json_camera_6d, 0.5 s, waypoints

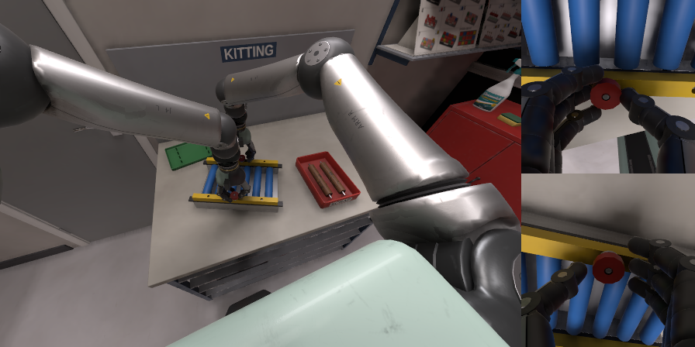R -83 -73 756, 0 65 76, 97 -19 16, 41, tips 0 -30 145, 23 27 146, 0 28 147, -23 27 146. L -93 75 628, 0 65 76, 99 8 -7, 25, tips 0 20 145, 23 -13 145, 0 -23 148, -23 -13 145. Base. Head -22 49. Camera 1479, 0 -65 -76
{"right": {"position": [-0.083, -0.073, 0.756], "rotation": [-0.244, -0.734, 0.634, 0.970, -0.186, 0.159], "gripper": 0.041, "thumb": [0.000, -0.030, 0.145], "index": [0.023, 0.027, 0.146], "middle": [0.000, 0.028, 0.147], "ring": [-0.023, 0.027, 0.146]}, "left": {"position": [-0.093, 0.075, 0.628], "rotation": [0.104, -0.754, 0.648, 0.995, 0.077, -0.070], "gripper": 0.025, "thumb": [0.000, 0.020, 0.145], "index": [0.023, -0.013, 0.145], "middle": [0.000, -0.023, 0.148], "ring": [-0.023, -0.013, 0.145]}, "base": [0.000, 0.000, 0.000], "head": [-0.390, 0.856]}

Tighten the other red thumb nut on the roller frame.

{"right": {"position": [-0.083, -0.072, 0.756], "rotation": [-0.861, -0.383, 0.333, 0.508, -0.652, 0.563], "gripper": 0.040, "thumb": [0.000, -0.031, 0.145], "index": [0.023, 0.028, 0.146], "middle": [0.000, 0.028, 0.147], "ring": [-0.023, 0.028, 0.147]}, "left": {"position": [-0.094, 0.076, 0.628], "rotation": [0.785, -0.468, 0.406, 0.620, 0.592, -0.516], "gripper": 0.010, "thumb": [0.000, 0.010, 0.142], "index": [0.023, -0.014, 0.145], "middle": [0.000, -0.011, 0.144], "ring": [-0.023, -0.014, 0.145]}, "base": [0.000, 0.000, 0.000], "head": [-0.389, 0.856]}
